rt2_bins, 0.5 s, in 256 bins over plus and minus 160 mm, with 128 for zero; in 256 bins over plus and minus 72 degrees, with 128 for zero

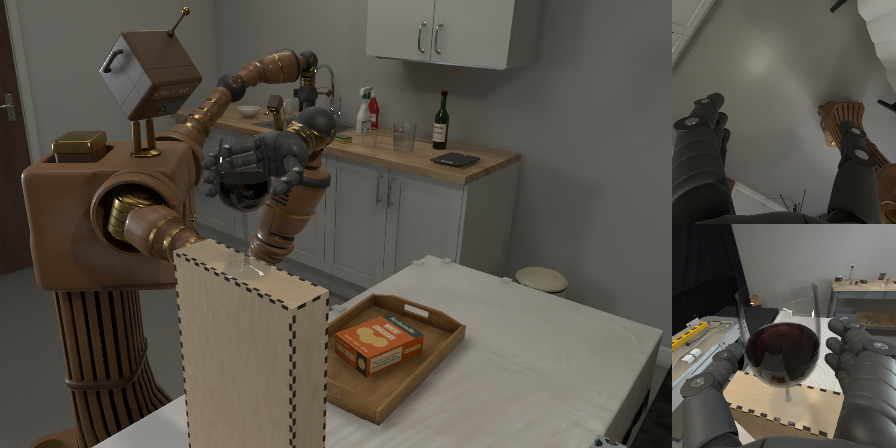R 353 -706 1367, -50 -85 -18, -86 50 0, 98, tips 0 -59 145, 23 57 147, 0 57 147, -23 58 147. L 510 685 1180, 0 0 -100, 0 -100 0, 126, tips 0 76 145, 23 -74 147, 0 -74 147, -23 -74 147. Camera 406 -1531 1618, 9 93 -36, 100 -9 3

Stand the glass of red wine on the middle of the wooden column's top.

0 155 174 138 128 128 128 55 128 128 128 128 128 128 128 128 128 128 128 128 126 129 129 128 128 128 0 128 128 128 128 128 128 128 128 128 128 128 128
